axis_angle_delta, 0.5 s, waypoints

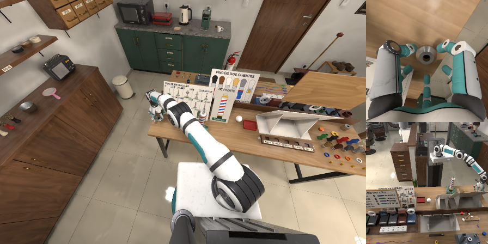R 639 435 53, 0 0 -100, 67 74 0, 76, tips 0 -45 147, 44 -14 147, 27 37 146, -27 37 146, -44 -14 147. Base. Camera 13 192 936, 54 2 -84, 3 -100 0

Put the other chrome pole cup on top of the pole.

position: 0.1 -0.2 -3.7; gripper: 7.6; thumb: 0.0 0.1 0.0; index: 0.0 0.0 0.0; middle: 0.0 0.0 0.0; ring: 0.0 0.0 0.0; little: 0.0 0.0 0.0
base: 0.0 0.0 0.0
